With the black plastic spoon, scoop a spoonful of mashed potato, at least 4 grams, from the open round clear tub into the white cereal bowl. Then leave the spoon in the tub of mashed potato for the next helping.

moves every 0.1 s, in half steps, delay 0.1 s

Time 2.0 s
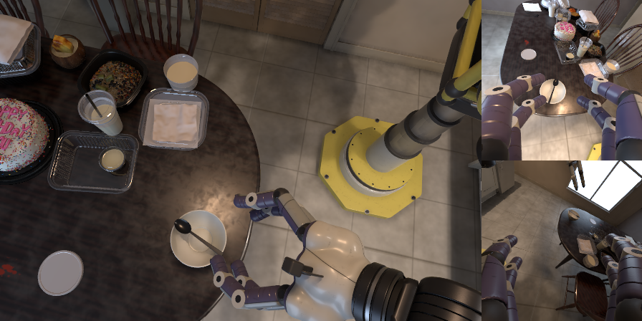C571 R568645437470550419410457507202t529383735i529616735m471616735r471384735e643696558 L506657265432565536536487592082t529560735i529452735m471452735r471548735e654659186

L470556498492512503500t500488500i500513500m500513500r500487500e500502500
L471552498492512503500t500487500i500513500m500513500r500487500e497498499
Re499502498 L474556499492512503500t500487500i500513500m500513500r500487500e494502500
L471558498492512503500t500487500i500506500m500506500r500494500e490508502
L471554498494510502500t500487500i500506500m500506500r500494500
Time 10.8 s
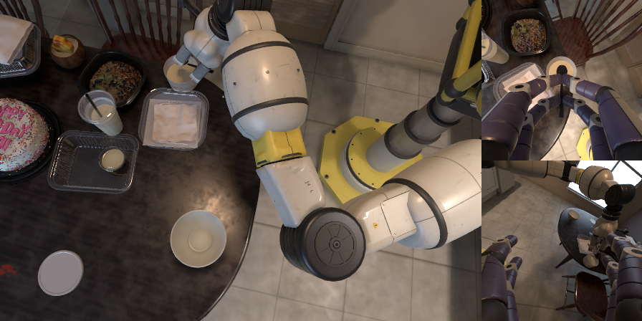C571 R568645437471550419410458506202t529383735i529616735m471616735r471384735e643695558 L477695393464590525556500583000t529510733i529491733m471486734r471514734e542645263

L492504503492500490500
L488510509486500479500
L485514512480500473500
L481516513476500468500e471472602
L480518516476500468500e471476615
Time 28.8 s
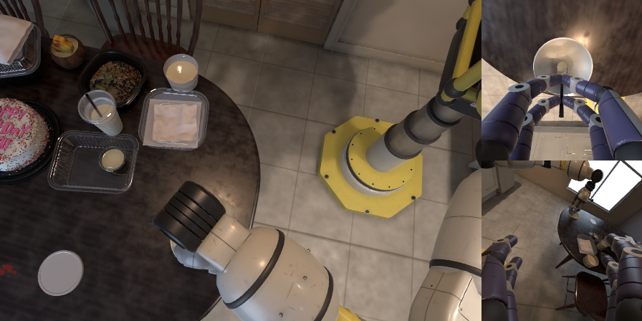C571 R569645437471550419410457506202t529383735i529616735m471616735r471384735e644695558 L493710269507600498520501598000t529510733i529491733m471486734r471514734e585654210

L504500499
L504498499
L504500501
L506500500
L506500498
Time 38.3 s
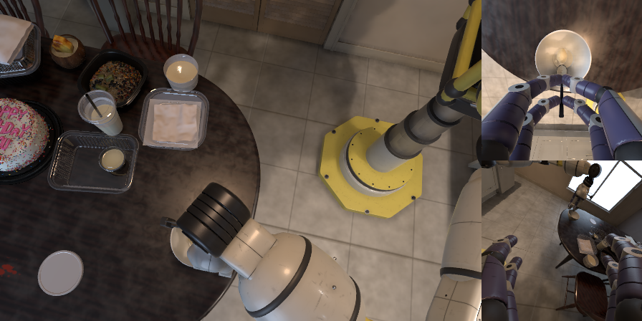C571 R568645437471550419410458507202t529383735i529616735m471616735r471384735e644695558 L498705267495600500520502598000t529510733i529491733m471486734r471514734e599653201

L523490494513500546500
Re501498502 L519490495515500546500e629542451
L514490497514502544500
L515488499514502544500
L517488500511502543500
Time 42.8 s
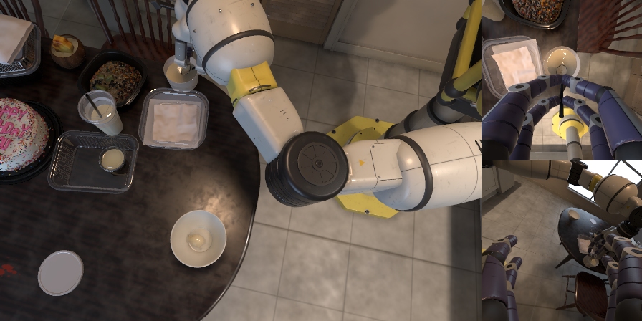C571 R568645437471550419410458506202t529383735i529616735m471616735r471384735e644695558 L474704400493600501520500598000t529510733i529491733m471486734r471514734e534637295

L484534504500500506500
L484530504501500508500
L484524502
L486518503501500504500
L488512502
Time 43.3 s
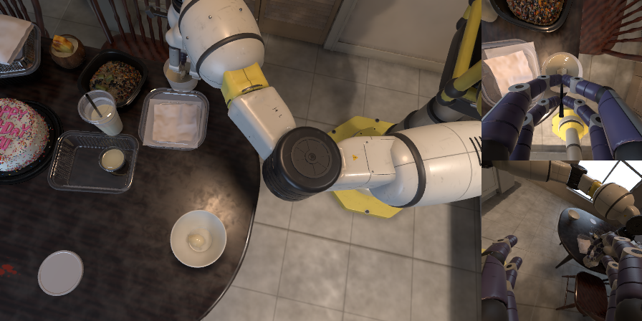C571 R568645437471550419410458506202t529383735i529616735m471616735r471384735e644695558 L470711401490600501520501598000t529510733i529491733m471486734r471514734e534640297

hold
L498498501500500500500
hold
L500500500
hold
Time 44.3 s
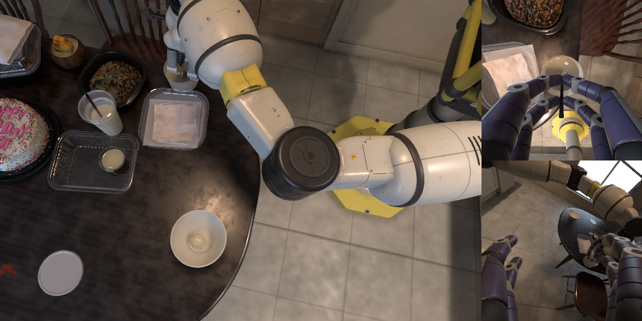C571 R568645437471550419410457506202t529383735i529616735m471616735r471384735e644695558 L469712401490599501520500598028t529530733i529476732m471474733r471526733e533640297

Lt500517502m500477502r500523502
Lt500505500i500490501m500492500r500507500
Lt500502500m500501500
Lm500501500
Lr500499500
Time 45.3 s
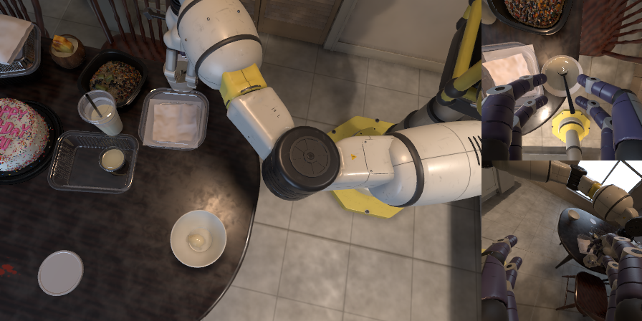C571 R568645437471550419410457506202t529383735i529616735m471616735r471384735e644695558 L469712401490599501520500598068t529547735i529453735m471453735r471547734e533640297

L494492502
L488482502
L481472505
L479464506501500502500
L486458503500500506500
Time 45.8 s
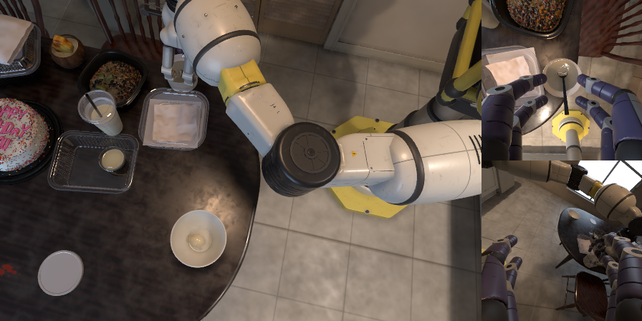C571 R568645437471550419410458506202t529383735i529616735m471616735r471384735e644695558 L466707402490600502520500598068t529547735i529453735m471453735r471547734e533638300

L504454499501500515500
L530450494505500526500
L553448489507500536500e522470407
L569448484509500542500
L576448485509502543500
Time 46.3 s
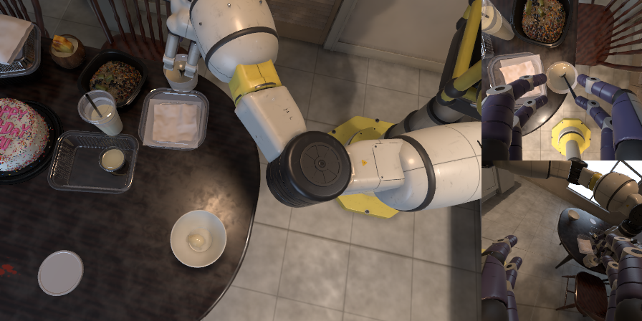C571 R568645437471550418410457507202t529383735i529616735m471616735r471384735e644695558 L471694401469595505519501598068t529547735i529453735m471453735r471547734e537631284

L577450485511502541500
L573454484510502539500
L567458486507500536500
L559464487505500532500
L542474491504500522500
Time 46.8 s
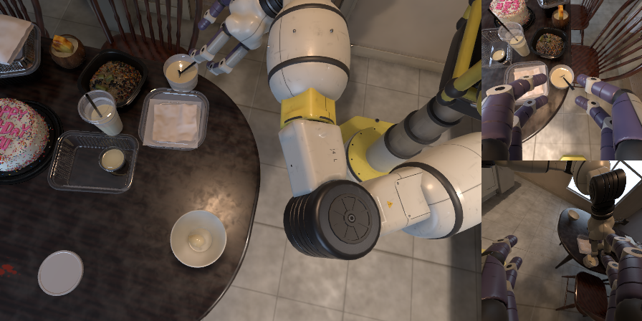C571 R569645437471550418410457507202t529383735i529616735m471616735r471384735e644695558 L489680397433573514520500598068t529547735i529453735m471453735r471547734e543628267

L523486494502500510500
L508494499499500503500
Le500492506
hold
hold
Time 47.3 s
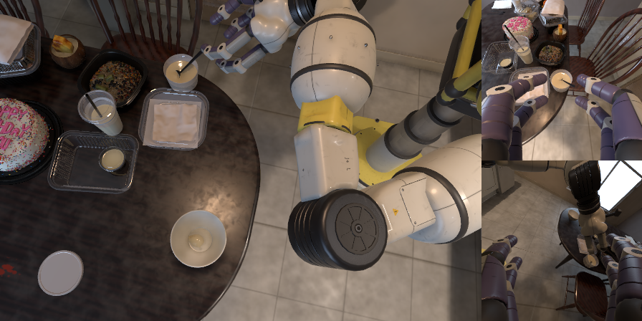C571 R569645437471550419410458506202t529383735i529616735m471616735r471384735e644695558 L494677396427567515520500598068t529547735i529453735m471453735r471547734e544628266

hold
hold
hold
hold
hold
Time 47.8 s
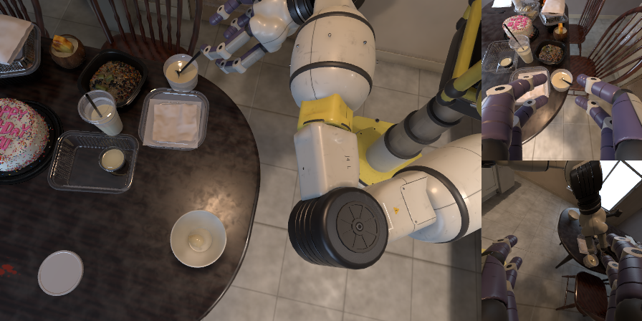C571 R568645437471550419410457506202t529383735i529616735m471616735r471384735e644695558 L493677396427567515520500598068t529547735i529453735m471453735r471547734e544627267

hold
hold
hold
hold
hold
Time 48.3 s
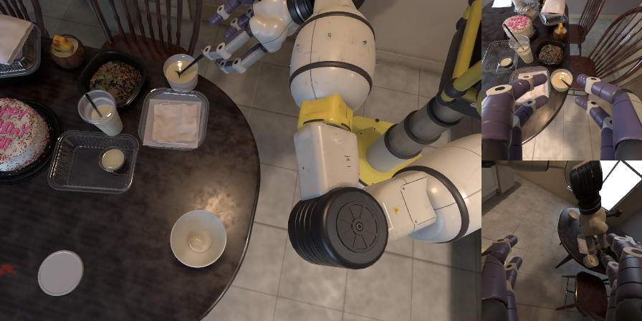C571 R568645437471550419410457506202t529383735i529616735m471616735r471384735e644695558 L493677396427567515520500598068t529547735i529453735m471453735r471547734e544627267

hold
hold
hold
hold
hold
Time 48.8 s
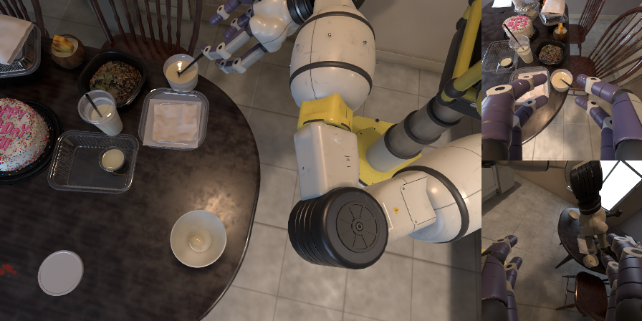C571 R568645437471550419410457506202t529383735i529616735m471616735r471384735e644695558 L493677396427567515520500598068t529547735i529453735m471453735r471547734e544627267

hold
hold
hold
hold
hold
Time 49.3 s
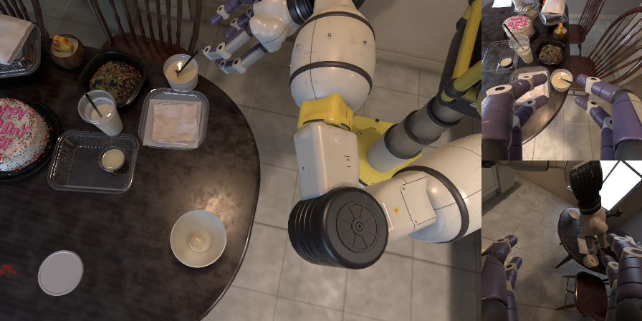C571 R568645437471550419410457506202t529383735i529616735m471616735r471384735e644695558 L493677396427567515520500598068t529547735i529453735m471453735r471547734e544627267

hold
hold
hold
hold
hold
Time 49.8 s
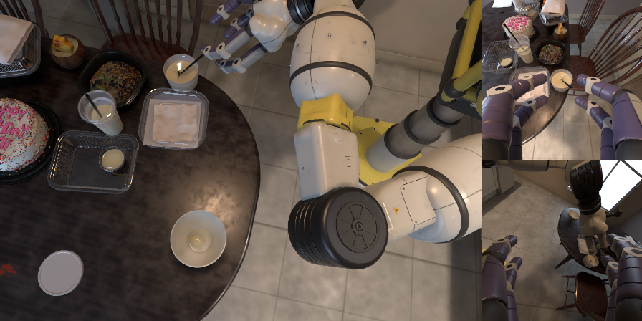C571 R568645437471550419410457506202t529383735i529616735m471616735r471384735e644695558 L493677396427567515520500598068t529547735i529453735m471453735r471547734e544627267

hold
hold
hold
hold
hold
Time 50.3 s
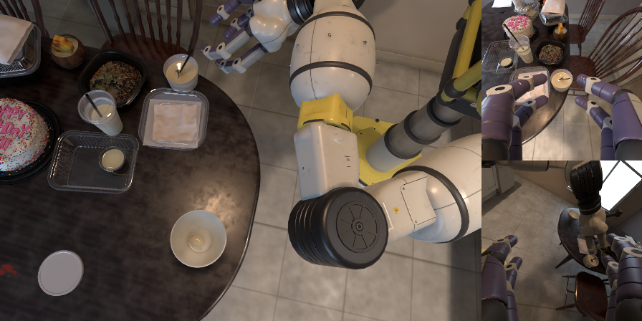C571 R568645437471550419410457506202t529383735i529616735m471616735r471384735e644695558 L493677396427567515520500598068t529547735i529453735m471453735r471547734e544627267

hold
hold
hold
hold
hold
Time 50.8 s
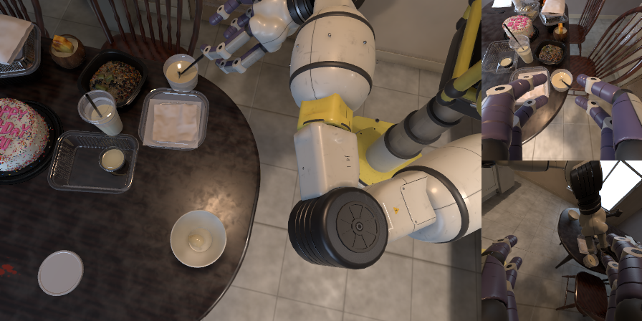C571 R568645437471550419410457506202t529383735i529616735m471616735r471384735e644695558 L493677396427567515520500598068t529547735i529453735m471453735r471547734e544627267

hold
hold
hold
hold
hold
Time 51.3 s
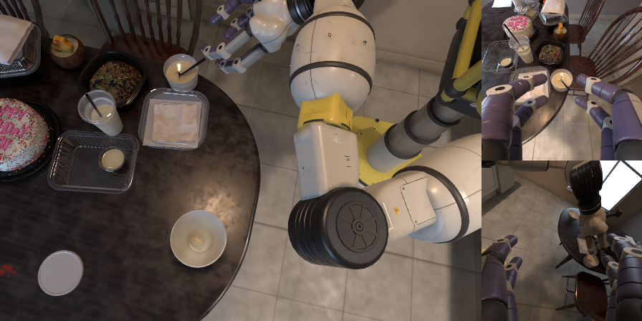C571 R568645437471550419410457506202t529383735i529616735m471616735r471384735e644695558 L493677396427567515520500598068t529547735i529453735m471453735r471547734e544627267

hold
hold
hold
hold
hold
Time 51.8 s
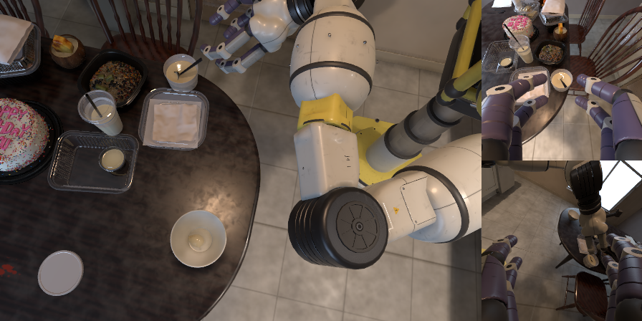C571 R568645437471550419410457506202t529383735i529616735m471616735r471384735e644695558 L493677396427567515520500598068t529547735i529453735m471453735r471547734e544627267

hold
hold
hold
hold
hold
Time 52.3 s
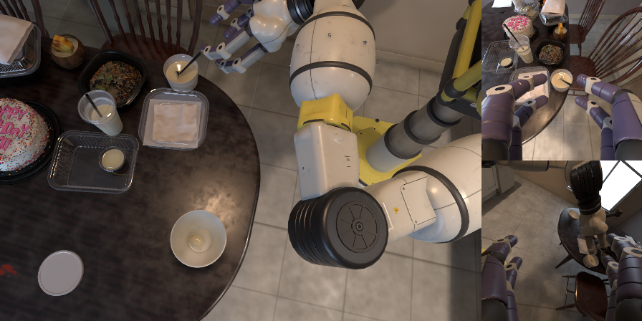C571 R568645437471550419410458506202t529383735i529616735m471616735r471384735e644695558 L493677396427567515520500598068t529547735i529453735m471453735r471547734e544627267

hold
hold
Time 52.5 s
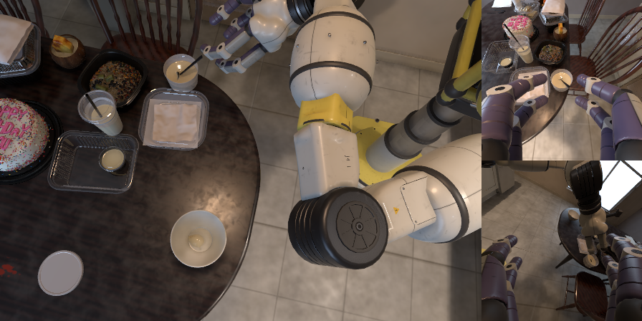C571 R568645437471550419410457506202t529383735i529616735m471616735r471384735e644695558 L493677396427567515520500598068t529547735i529453735m471453735r471547734e544627267

hold
hold
hold
hold
hold
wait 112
done
